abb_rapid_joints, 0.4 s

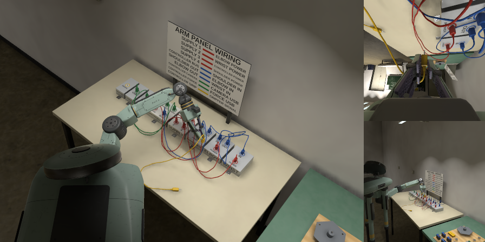R joints 2 97 72 67 -138 -92 -113, 572 -460 188, -64 -42 -65, 55 -83 0, 15. Torso joints 606. Base. Camera -584 -232 1586, 66 -7 -74, -5 -100 6
MoveAbsJ [2.2,97.3,72.5,67.0,-137.8,-92.1,-113.1], vmax, fine, tool0;
g_MoveTo 15.0;
Set_torso [605.6];
Set_base [0.0,0.0,0.0];

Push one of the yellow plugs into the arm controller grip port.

MoveAbsJ [2.2,97.2,72.5,66.9,-137.8,-92.2,-113.0], vmax, fine, tool0;
g_MoveTo 0.2;
Set_base [13.7,7.8,0.0];
